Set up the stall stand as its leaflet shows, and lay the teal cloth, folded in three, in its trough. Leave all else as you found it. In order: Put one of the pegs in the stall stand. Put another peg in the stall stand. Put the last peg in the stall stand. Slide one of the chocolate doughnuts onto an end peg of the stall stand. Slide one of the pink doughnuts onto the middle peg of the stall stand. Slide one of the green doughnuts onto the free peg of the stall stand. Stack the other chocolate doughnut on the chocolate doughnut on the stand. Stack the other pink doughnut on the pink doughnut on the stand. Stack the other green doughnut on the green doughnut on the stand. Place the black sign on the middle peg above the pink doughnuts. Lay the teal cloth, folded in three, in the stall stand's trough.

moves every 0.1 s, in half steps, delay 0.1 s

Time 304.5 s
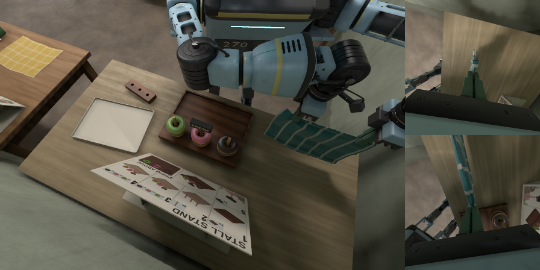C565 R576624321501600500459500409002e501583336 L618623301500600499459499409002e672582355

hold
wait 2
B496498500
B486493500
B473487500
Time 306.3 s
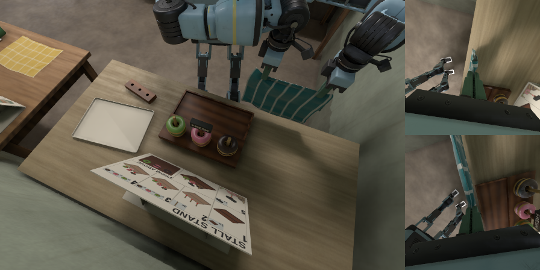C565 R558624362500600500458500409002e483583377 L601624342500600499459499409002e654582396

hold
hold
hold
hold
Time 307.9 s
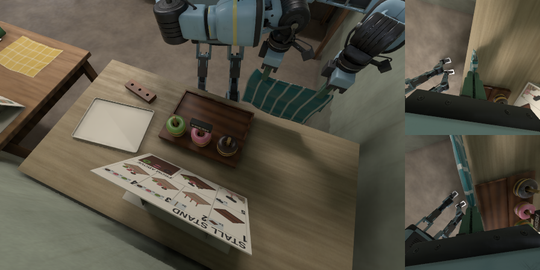C565 R558624363500600500459500409002e483583377 L601623343500600499458499409002e654582396

hold
hold
hold
hold
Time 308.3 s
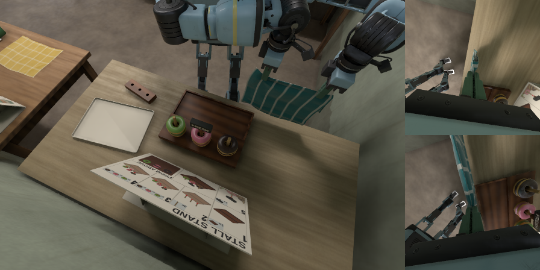C565 R558624363500600500459500409002e483583377 L601623343500600499458499409002e654582396

hold
hold
hold
R492500502 L491500503
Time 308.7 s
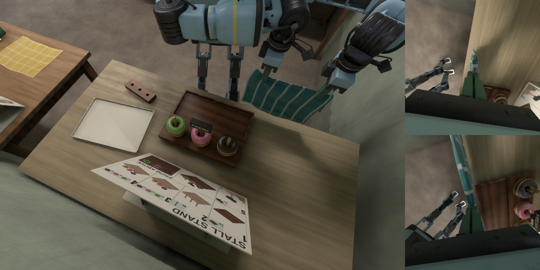C565 R558624363500600500459500409002e483583377 L601623343500600499458499409002e654582396

R481502504 L479500505
R468502507 L470500508
R460500512 L464500509
R453500511 L456500511
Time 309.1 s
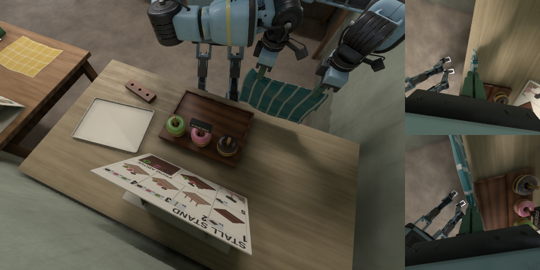C565 R553624364500600499458500409002e479583376 L596624344500600499459499409002e653582395

R449500511 L449500511
R446500511502498501500 L446500511
R449500511 L448500512500498500500
R450498512e447498502 L448500515
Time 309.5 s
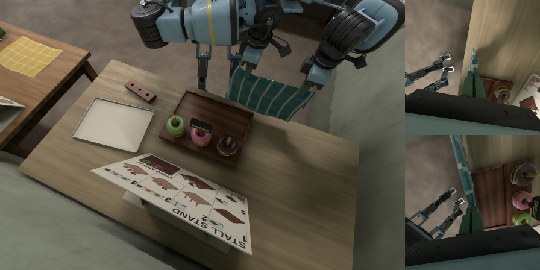C565 R542624366500600500459500409002e468585376 L584624346500600499459499409002e648582390

R449496514e445484506 L448498515
R448498512e444472510 L448498512e472486478
R448502512e444486510 L448498512
R448500512e449494511 L448500512
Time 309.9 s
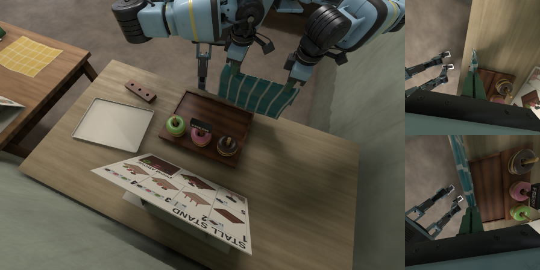C565 R531624369500600500459500409002e456582377 L573623349500600499459499409002e641580386

R448504512 L448502515
R448500512 L448500515
R448502512 L451502515
R449500511500498500500 L449500514
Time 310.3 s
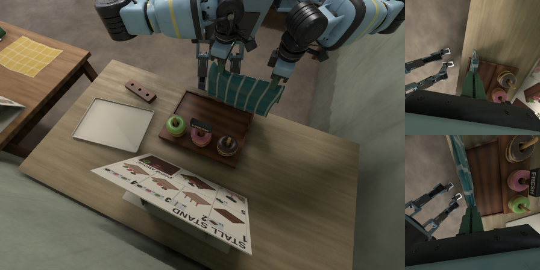C565 R519624372500600500459500409002e444582379 L562624353500600499459499409002e634578381

R449498511 L449500514
R448498512 L450500512500498500500
R449500511 L450500512
R453500511 L452500510
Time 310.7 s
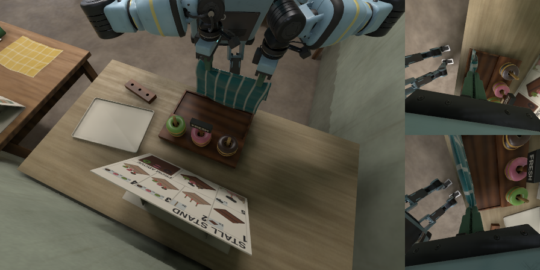C565 R508624375501600500460500408002e433583383 L551624356500600499460499408002e625577377

R458500512 L457500509
R467500509 L467500509
R477500506 L478500507
R488500504 L491500503
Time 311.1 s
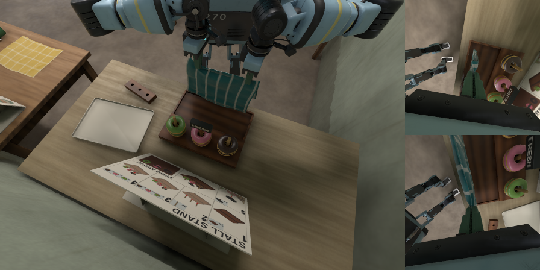C565 R499624377501600500460500408002e424584388 L542624358500600499460499408002e617577375

L497500501
hold
hold
hold
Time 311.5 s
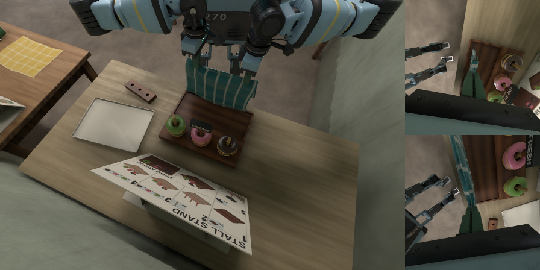C565 R498624377500600500460500408002e423585389 L541624358500600499460499408002e616577374

hold
hold
hold
hold
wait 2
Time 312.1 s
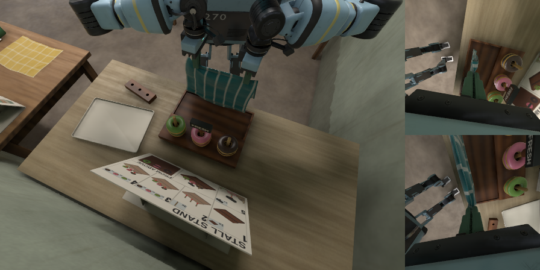C565 R498624377500600500460500408002e423585389 L541624358500600499460499408002e616577374

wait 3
R500504500 L502504501
R500508500 L502510501
R502512501 L502514501
R503516502 L502516501
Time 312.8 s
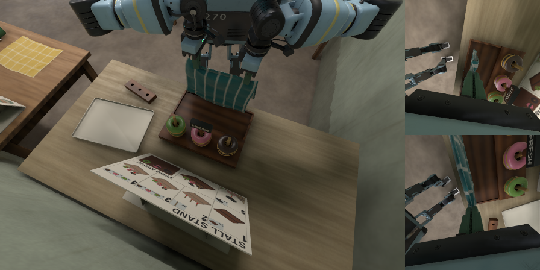C565 R498625377500600500460500408002e423585389 L541625358500600499460499408002e616577374

R502520501 L503520499
R500522500 L501522498
R499520494e497506501 L498520492
R496518488e497502501 L495516487e493502500
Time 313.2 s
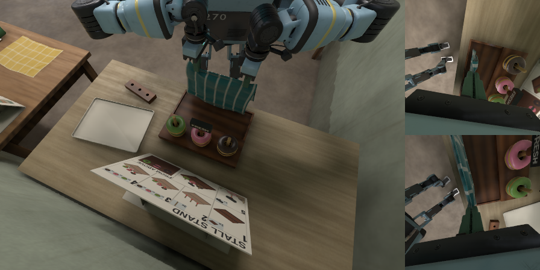C565 R499629377500600500460500408002e423587388 L542629358500600499460499408002e617580374

R493514483 L494514484
R493512483 L493512483
R493514483497500501500 L493516483499500502500
R492514480496500502500 L494516481496500502500
